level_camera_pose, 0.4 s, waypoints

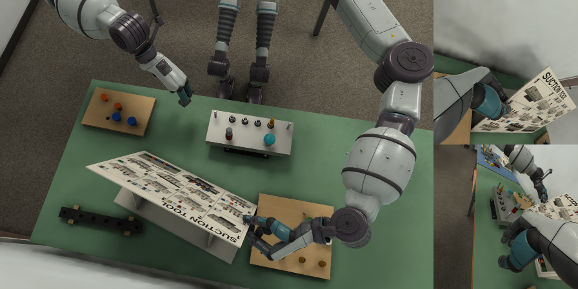R -157 872 516, 0 100 0, 73 0 -68, 32, tips 21 32 153, 34 84 155, 9 85 154. L 55 828 94, -81 21 54, 38 -51 77, 0, tips 22 -51 153, 25 -68 154, 9 -53 88. Base. Camera 1772, -3 93 36, 100 3 0
R461718379500600500573500432032t500500500i500500500m500500500 L514707274419521554538449577000t500500500i500500500m500500500 B500500500

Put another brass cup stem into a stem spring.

L515707278416521550535449579001t502483494i503516494m500500495
